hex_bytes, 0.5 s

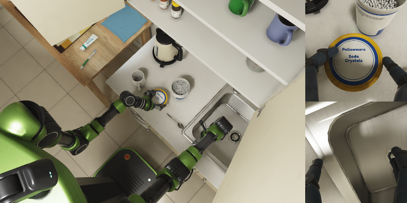R 218 1455 220, 2 100 9, 86 -6 51, 126, tips 0 -75 146, 12 74 147, -12 74 147. L -56 1411 442, 48 74 47, 65 6 -76, 97, tips 0 59 145, 12 -41 148, -12 -67 145. Camera 1489, -6 96 29, 100 6 0

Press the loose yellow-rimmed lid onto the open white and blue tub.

8038008008008007FF000800800800800800800800800800B9A9638027C07F28664CB8008D27FC8007557F58007597F2
